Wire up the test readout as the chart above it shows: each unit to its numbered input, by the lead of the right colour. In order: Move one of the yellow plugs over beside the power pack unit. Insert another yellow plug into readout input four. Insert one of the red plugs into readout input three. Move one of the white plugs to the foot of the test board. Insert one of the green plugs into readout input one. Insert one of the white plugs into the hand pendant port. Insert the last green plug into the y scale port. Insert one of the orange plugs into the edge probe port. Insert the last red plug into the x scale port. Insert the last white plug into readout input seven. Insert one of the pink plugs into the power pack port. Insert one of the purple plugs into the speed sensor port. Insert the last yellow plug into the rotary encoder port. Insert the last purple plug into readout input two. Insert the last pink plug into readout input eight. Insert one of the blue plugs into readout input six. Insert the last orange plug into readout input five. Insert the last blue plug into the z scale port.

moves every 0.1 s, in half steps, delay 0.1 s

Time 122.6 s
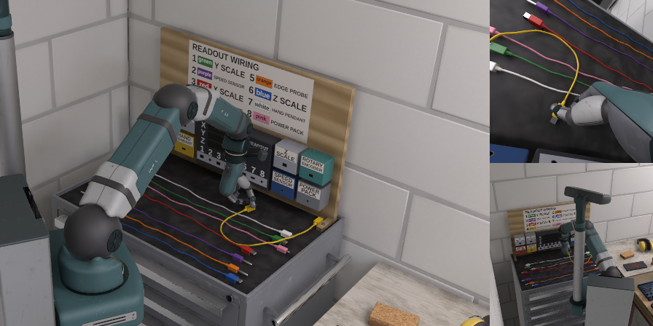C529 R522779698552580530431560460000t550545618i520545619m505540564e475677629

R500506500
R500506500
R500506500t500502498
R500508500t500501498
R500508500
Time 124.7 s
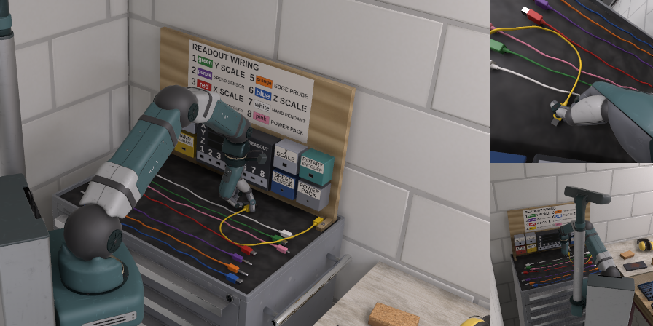C529 R522782699552580530431560460000t553546616i520545620m505540564e476679630

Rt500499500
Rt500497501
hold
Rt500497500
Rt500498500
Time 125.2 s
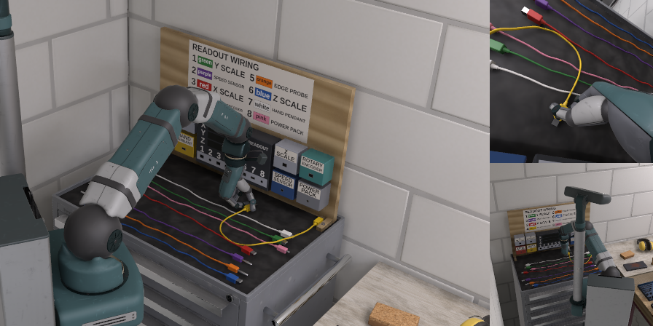C529 R522782699552580530431560460000t552544617i520545619m505540564e476679630

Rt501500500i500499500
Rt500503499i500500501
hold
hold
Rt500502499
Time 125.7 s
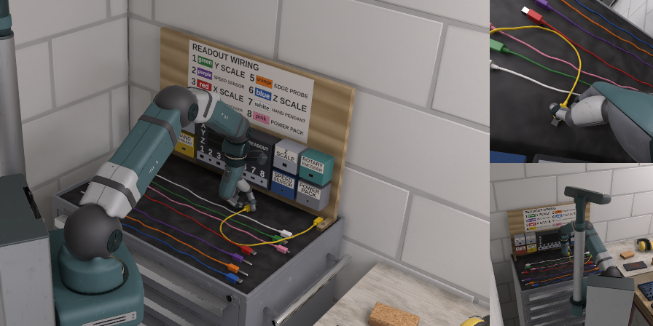C529 R522782699552580530431560460000t552545616i520545620m505540564e476679630

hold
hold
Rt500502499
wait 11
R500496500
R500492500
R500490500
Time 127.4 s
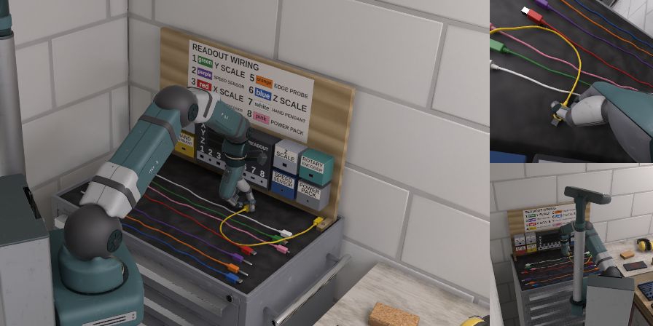C529 R522781699552580530431560460000t552547615i520545620m505540564e475678630

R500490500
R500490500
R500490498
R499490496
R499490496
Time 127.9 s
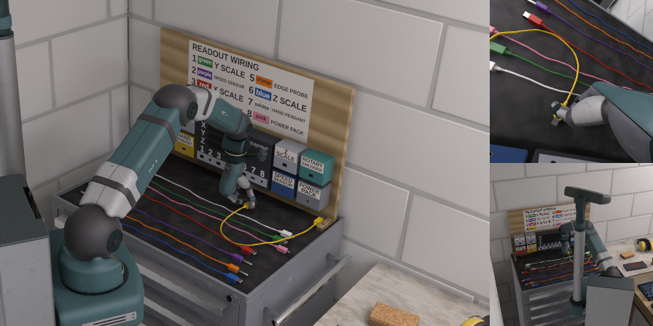C529 R522778698552580530431560460000t552548615i520545620m505540564e475677629

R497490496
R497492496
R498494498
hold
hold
